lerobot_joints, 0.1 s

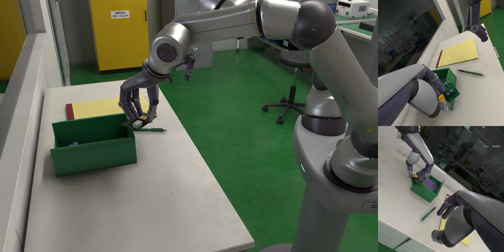R joints -34 28 97 -42 35 39, 551 -14 179, -1 0 -100, 94 34 -1, 38, tips 16 25 137, 25 79 138, 6 79 138, -14 79 134. L joints -11 33 76 -6 41 -22, 626 184 143, 0 -1 -100, -85 52 0, 20, tips 17 -32 137, 24 -69 138, 6 -68 138, -13 -66 134. Camera 444 987 568, 6 -87 -49, -100 -7 0
{"right_j1.pos": -33.7, "right_j2.pos": 28.1, "right_j3.pos": 97.1, "right_j4.pos": -41.5, "right_j5.pos": 35.0, "right_j6.pos": 38.6, "right_grip.pos": 36, "right_thumb_x.pos": 16.4, "right_thumb_y.pos": 24.6, "right_thumb_z.pos": 136.8, "right_index_x.pos": 24.9, "right_index_y.pos": 78.6, "right_index_z.pos": 138.0, "right_middle_x.pos": 5.5, "right_middle_y.pos": 78.9, "right_middle_z.pos": 137.6, "right_ring_x.pos": -14.3, "right_ring_y.pos": 79.2, "right_ring_z.pos": 134.3, "left_j1.pos": -11.0, "left_j2.pos": 32.8, "left_j3.pos": 76.1, "left_j4.pos": -6.5, "left_j5.pos": 40.7, "left_j6.pos": -21.9, "left_grip.pos": 19, "left_thumb_x.pos": 17.5, "left_thumb_y.pos": -31.9, "left_thumb_z.pos": 136.9, "left_index_x.pos": 24.1, "left_index_y.pos": -69.5, "left_index_z.pos": 137.7, "left_middle_x.pos": 5.5, "left_middle_y.pos": -67.5, "left_middle_z.pos": 137.9, "left_ring_x.pos": -13.1, "left_ring_y.pos": -65.9, "left_ring_z.pos": 133.9}

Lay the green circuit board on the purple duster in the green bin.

{"right_j1.pos": -33.7, "right_j2.pos": 28.1, "right_j3.pos": 97.1, "right_j4.pos": -41.4, "right_j5.pos": 35.0, "right_j6.pos": 38.5, "right_grip.pos": 36, "right_thumb_x.pos": 16.6, "right_thumb_y.pos": 24.4, "right_thumb_z.pos": 136.8, "right_index_x.pos": 25.2, "right_index_y.pos": 78.7, "right_index_z.pos": 138.0, "right_middle_x.pos": 5.5, "right_middle_y.pos": 79.0, "right_middle_z.pos": 137.6, "right_ring_x.pos": -14.6, "right_ring_y.pos": 79.2, "right_ring_z.pos": 134.2, "left_j1.pos": -11.6, "left_j2.pos": 38.0, "left_j3.pos": 69.7, "left_j4.pos": -14.9, "left_j5.pos": 40.0, "left_j6.pos": -8.0, "left_grip.pos": 5, "left_thumb_x.pos": 15.7, "left_thumb_y.pos": -46.0, "left_thumb_z.pos": 132.9, "left_index_x.pos": 23.1, "left_index_y.pos": -62.8, "left_index_z.pos": 135.8, "left_middle_x.pos": 5.5, "left_middle_y.pos": -61.6, "left_middle_z.pos": 135.1, "left_ring_x.pos": -13.1, "left_ring_y.pos": -64.0, "left_ring_z.pos": 133.3}
